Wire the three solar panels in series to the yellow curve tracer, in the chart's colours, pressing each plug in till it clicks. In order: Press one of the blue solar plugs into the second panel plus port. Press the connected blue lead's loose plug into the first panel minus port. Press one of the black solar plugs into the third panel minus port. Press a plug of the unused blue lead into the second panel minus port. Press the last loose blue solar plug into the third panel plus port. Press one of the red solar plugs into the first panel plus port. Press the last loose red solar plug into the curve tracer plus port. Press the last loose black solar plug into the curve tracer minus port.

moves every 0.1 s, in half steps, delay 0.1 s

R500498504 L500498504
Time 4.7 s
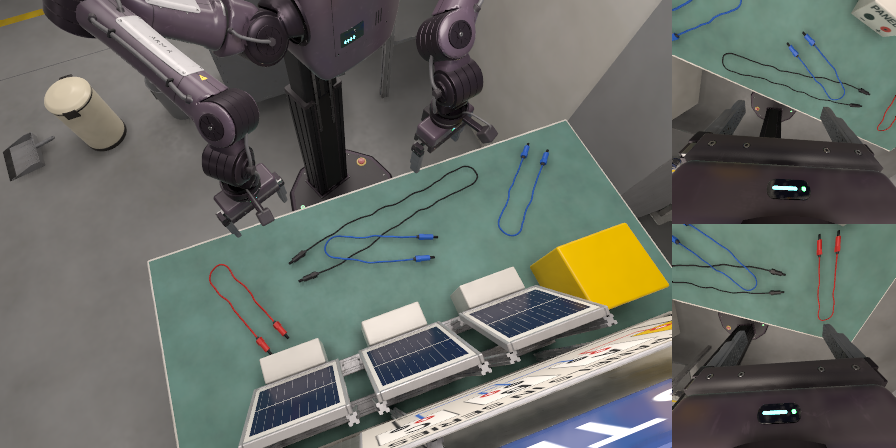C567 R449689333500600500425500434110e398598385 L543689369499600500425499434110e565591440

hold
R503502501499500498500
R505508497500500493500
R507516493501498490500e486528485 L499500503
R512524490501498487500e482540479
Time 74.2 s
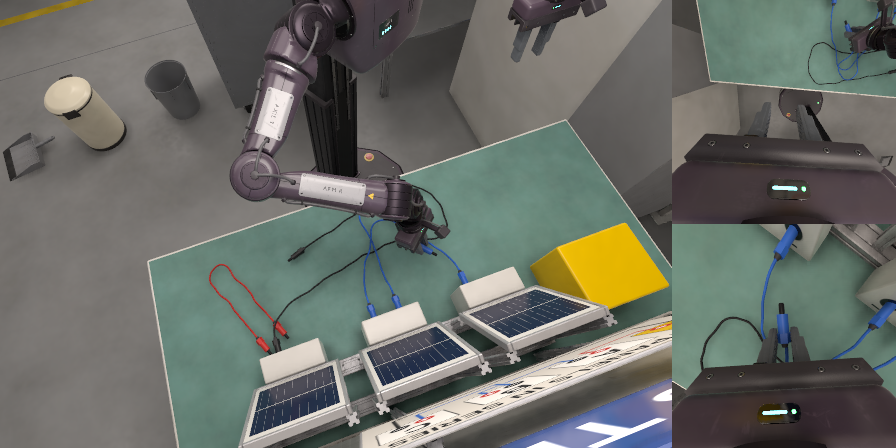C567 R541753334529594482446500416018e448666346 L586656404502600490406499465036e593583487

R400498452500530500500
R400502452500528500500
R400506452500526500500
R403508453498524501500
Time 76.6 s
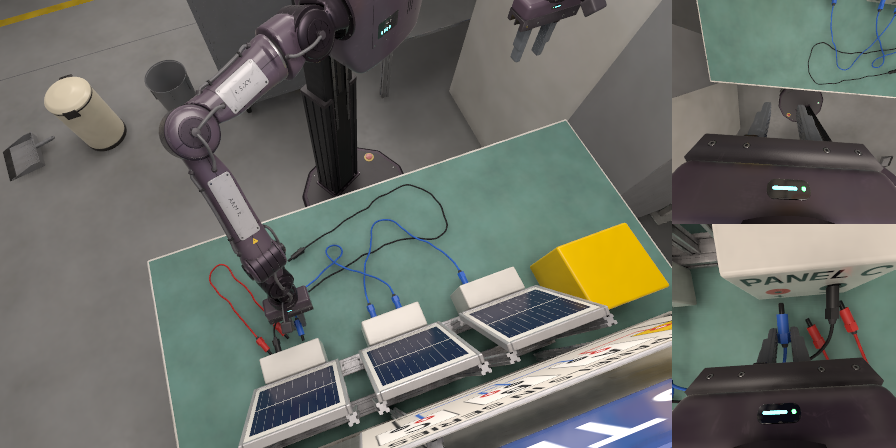C567 R461762286512594468406500465018e426643355 L586656404502600490406499465036e594583488

R505498504
hold
hold
hold
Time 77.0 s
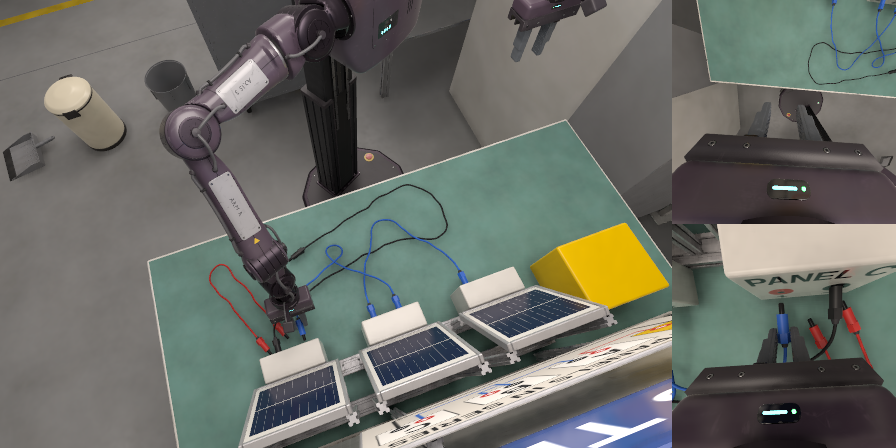C567 R461762286512594468406500465018e426643355 L586656404502600490406499465036e594583488

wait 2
R501496502
R501494497500502500500
R501494494
R501494494501502502500
R502494492
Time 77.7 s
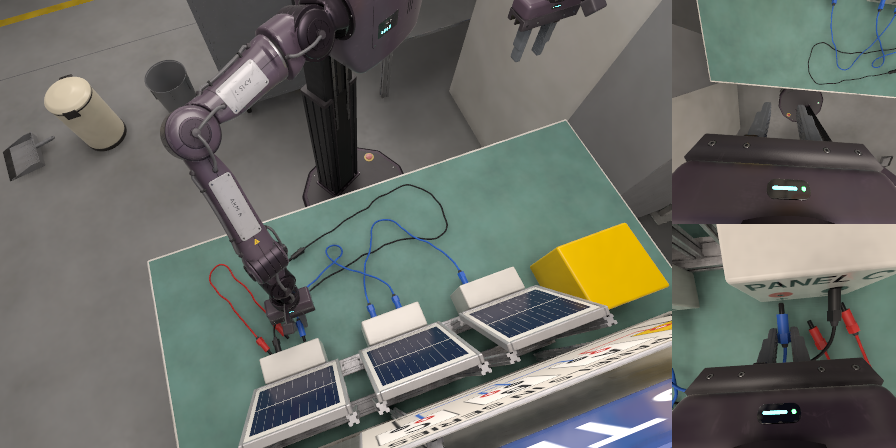C567 R462762285512594468406500466018e426643355 L586656404502600490406499465036e594583488

R502496492
R505496492
R505496492
R505496492
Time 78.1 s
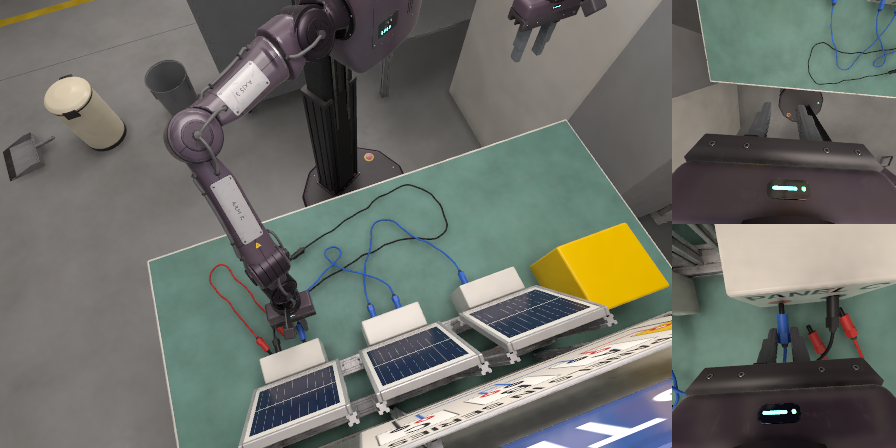C567 R462761283511594469406500467018e427645354 L586656404502600490406499465036e594583488

R504498491
R504498488
R504498488
R504498488
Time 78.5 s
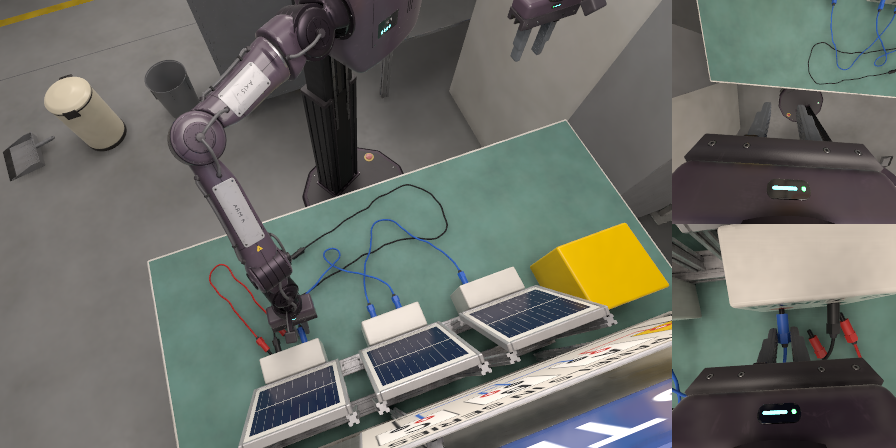C567 R463761281511594469406500466018e428647354 L586656404502600490406499465036e594583488

R505498485497500499500
R505498482
R508498479
R508498476
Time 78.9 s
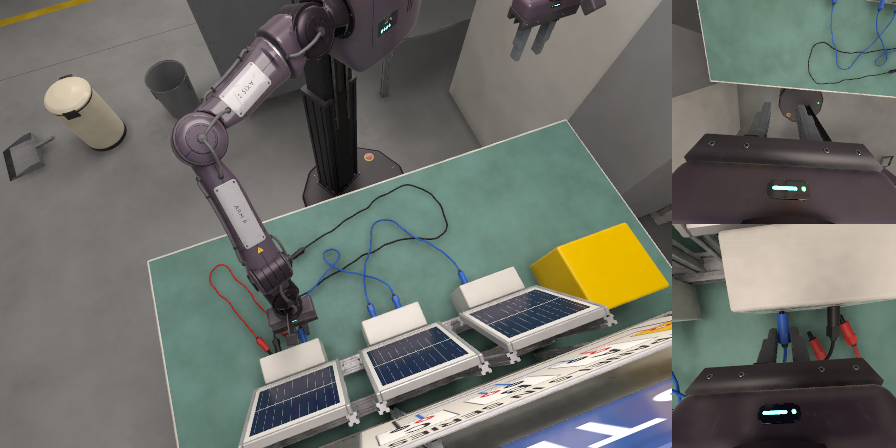C567 R463761280511595470406500466018e428648353 L586656405502600490406499465036e594583487

R508496479
R500500500500500500500
R500498500497500499500
hold
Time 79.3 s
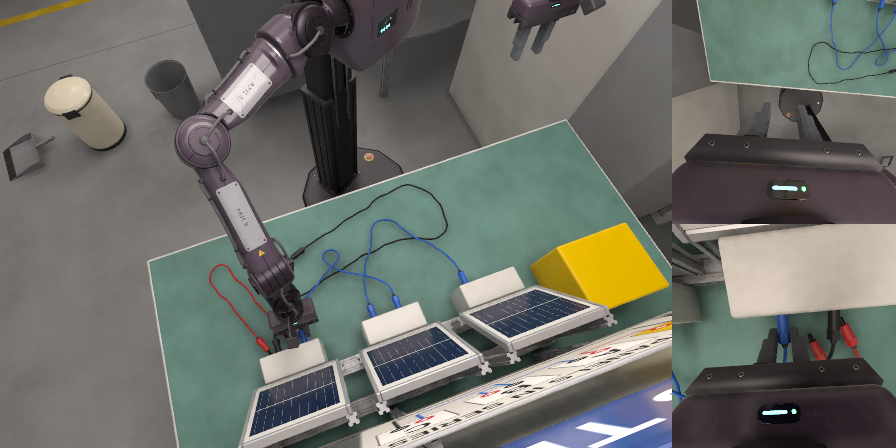C567 R464761279510595471406500466018e429649353 L586656405502600490406499465036e594583487

R502498499497500499500
hold
hold
R499498503500500500500
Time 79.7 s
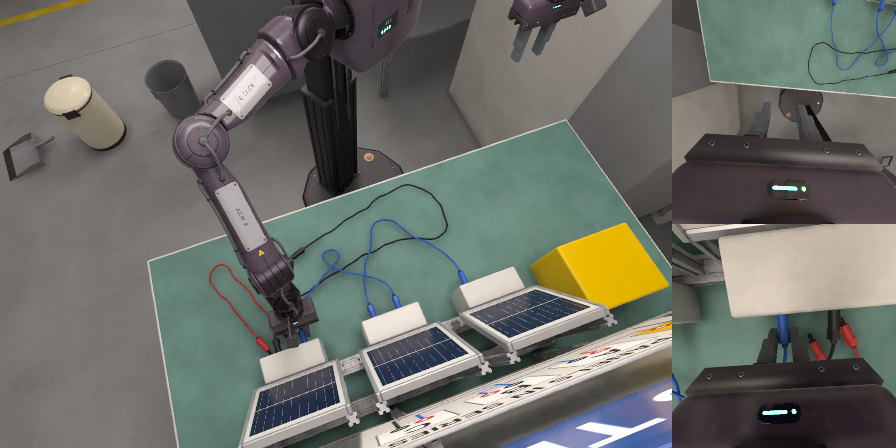C567 R464761279510595470406500466018e429648353 L586656404502600490406499465036e594583487

hold
hold
hold
hold
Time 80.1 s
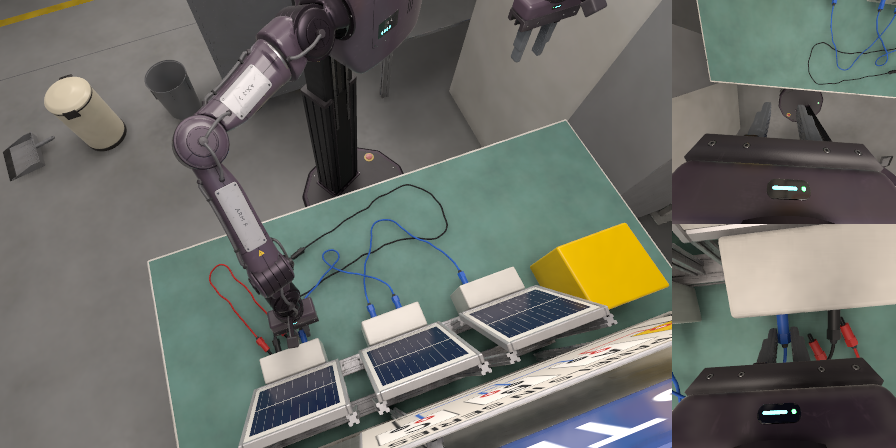C567 R464761279510595470406500466018e428648353 L586656404502600491406499465036e594583488

R499498503497500499518
R500496500
R500496500496500498500
hold
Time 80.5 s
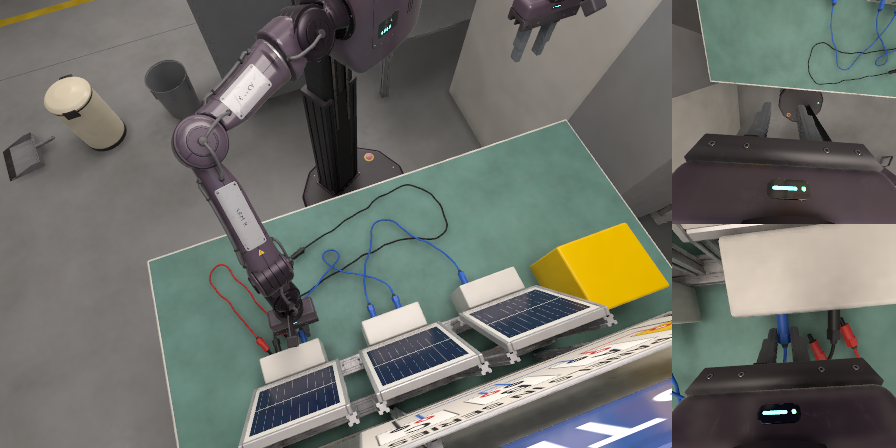C567 R464762279511595470406500466018e428648353 L586656404502600490406499465036e594583488

hold
hold
hold
hold
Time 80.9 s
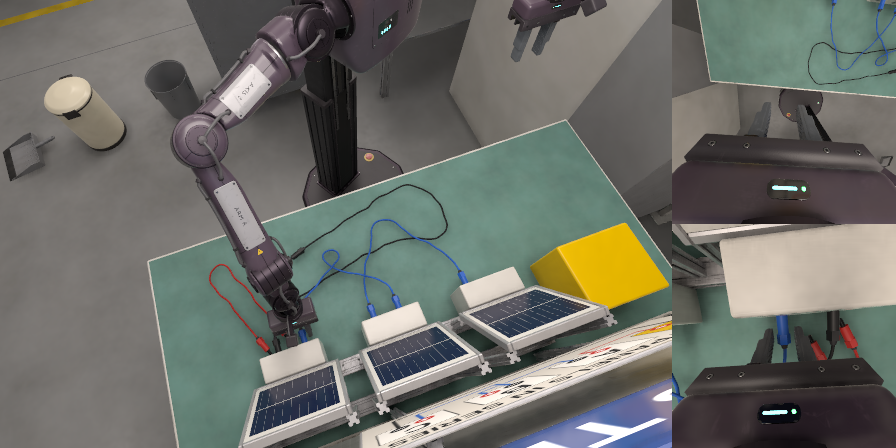C567 R464761279511594468406500466036e428648353 L586656404502600490406499465036e594583488

hold
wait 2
R500496504
R500488507
R498474511
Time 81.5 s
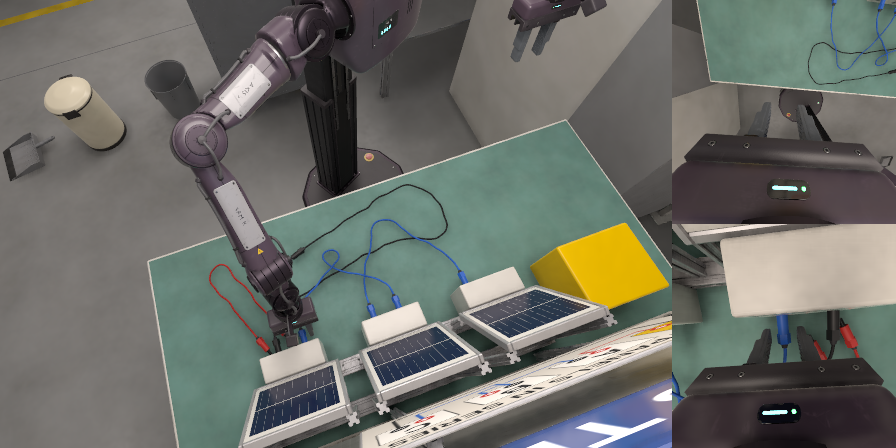C567 R464761279511594468406500466036e428647353 L586656404502600490406499465036e594583488

R485462514498494501500
R468452516498482501500
R452458514500472500500
R447480506499468498500
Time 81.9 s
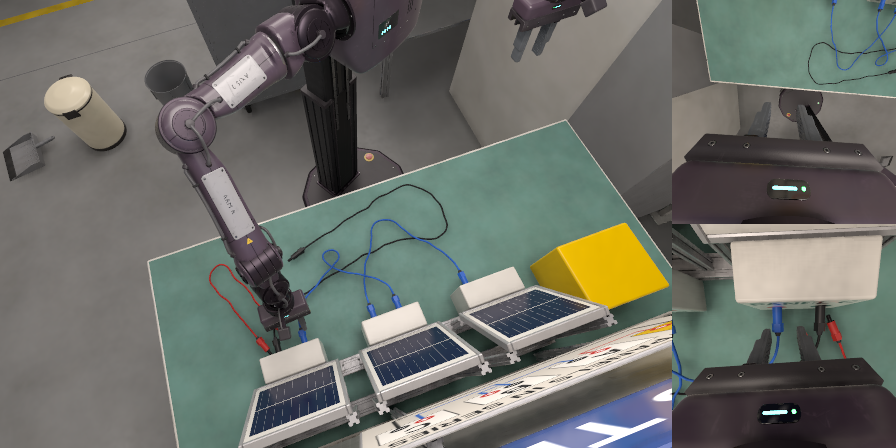C567 R460754281513594468408499460036e425640356 L586656404502600491406499465036e594583488

R442500499497466499500
R442508494497464499500
R436516493497466499500
R427528494499470498500
